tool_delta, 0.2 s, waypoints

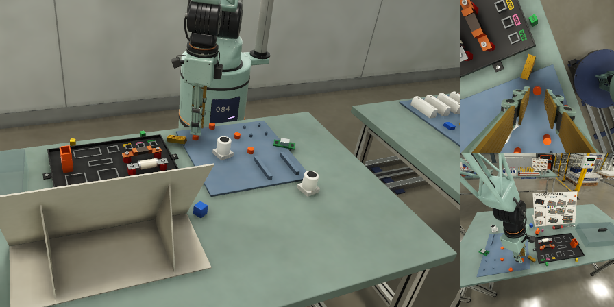R -30 754 1267, 0 100 0, 13 0 99, 35. Base. Camera 1617, 5 56 83, 100 -10 0

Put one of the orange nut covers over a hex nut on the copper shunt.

R500500512500500500500
